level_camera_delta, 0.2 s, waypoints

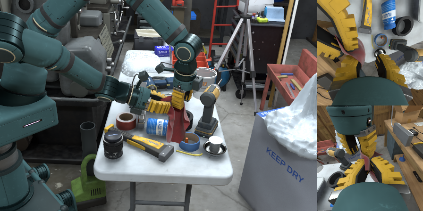R 47 516 886, 96 28 3, 3 2 -100, 0. L 99 515 917, 0 99 16, 51 -14 85, 28. Camera 772, 2 51 86, 100 -4 0

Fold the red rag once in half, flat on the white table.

R500500500500500500499 L501489498500500500498
